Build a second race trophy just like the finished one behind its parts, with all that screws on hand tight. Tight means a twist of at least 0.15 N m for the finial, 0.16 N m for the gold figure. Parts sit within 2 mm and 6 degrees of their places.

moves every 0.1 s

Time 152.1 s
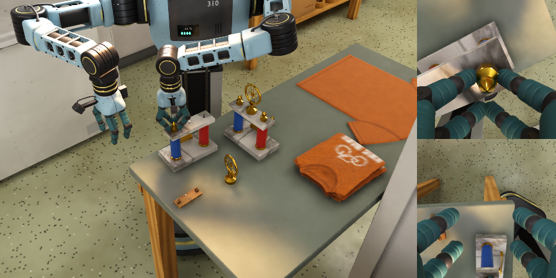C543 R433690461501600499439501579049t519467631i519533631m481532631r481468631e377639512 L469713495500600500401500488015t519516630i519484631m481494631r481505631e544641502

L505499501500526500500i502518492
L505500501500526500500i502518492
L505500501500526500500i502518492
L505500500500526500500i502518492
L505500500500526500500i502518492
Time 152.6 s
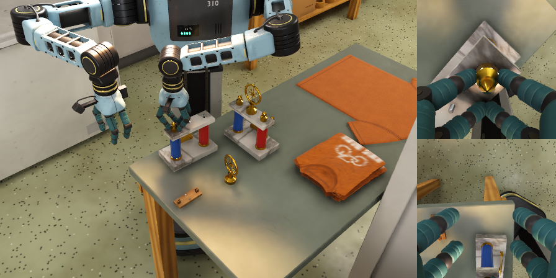C543 R433690461501600499439501579049t519467631i519533631m481532631r481468631e377639512 L471713495500600500403500525014t519515630i519485631m481495631r481504631e546641502

L504500500500526500500i502518492e503497500
L504499500500527500500t499492497i502517493
L503499500500527500500t500492497m500517491
L503499499499527500500
L503499499499526501500
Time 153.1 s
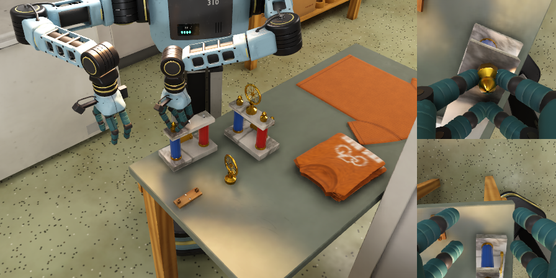C543 R433690461501600499439501579049t519467631i519533631m481532631r481468631e377638512 L473713495500600500419500558010t519514630i519487630m481496630r481503631e547640502

L503499499500526501500
L503499498500526500500
L503499498500526500500
L502499498500526500500
L502499497500527500500
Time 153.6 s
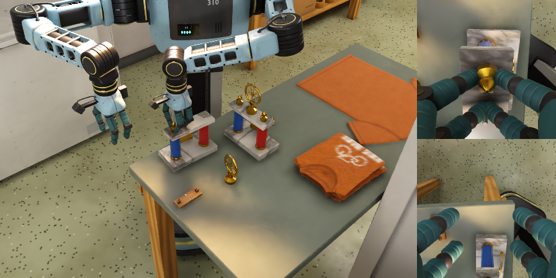C543 R433690461501600499439501579049t519467631i519533631m481532631r481468631e376638512 L474713494500600500444500583010t519513630i519487630m481496630r481503631e548641502

L502499497500527500500
L503499497500527500500
L502499497500526501500
L502499497500526501500
L502499497500526501500
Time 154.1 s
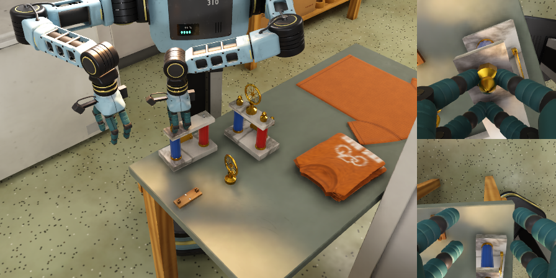C543 R433690461501600499439501579049t519467631i519533631m481532631r481468631e376638512 L475713492499600500478500598010t519514630i519487630m481496630r481503631e549641502

L502499498499526500500
L501499498499526500500
L500499497500527500500
L500499497500527500500
L500499497500527500500
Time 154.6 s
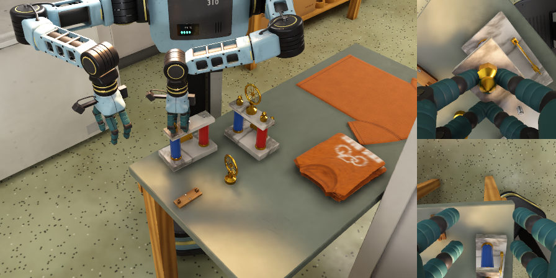C543 R433690461501600499439501579049t519467631i519533631m481532631r481468631e376638512 L475713491499600500514500599010t520514630i519487630m481496630r481503631e549642502

L500499498500526500500
L499499498500526500500
L500499498500526500500
L501499497500527500500t499492497i501516493m500517491r500482490
L501499497500527500500
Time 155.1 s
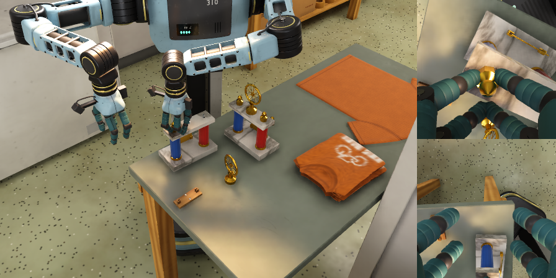C543 R432690461501600499439501579049t519467631i519533631m481532631r481468631e377638512 L474713489500600501549500587009t520513630i519488630m481496630r481503631e548642502

L501499497500526500500
L501499498500524500500
L501499498500520500500
Li501514494m500518491
Lt500496499r500481490
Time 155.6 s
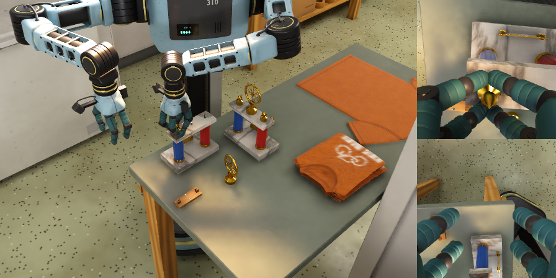C543 R433690461501600499439501579049t519467631i519533631m481532631r481468631e377638512 L474713488500600501571500570000t519508628i519495627m481496631r481503631e547643502

Lr500483491
hold
Lt500502503i500498503m500500501r500501500
Lt500509503i500489503m500487500r500513500
L503499501t500516502i500481503m500480500r500520500
L503498501i500479502
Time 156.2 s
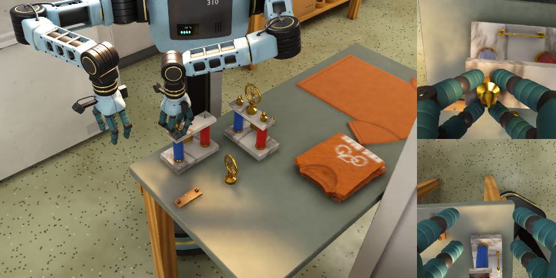C543 R433690462501600499439501579049t519467631i519533631m481532631r481468631e377638512 L474713488500600501572500570013t519516631i519487630m481487631r481513631e547643502

Li500487501
Li500496500
hold
hold
hold
R503503503501500498500t500498500i500502500m500502500r500498500 L500499503499494500500
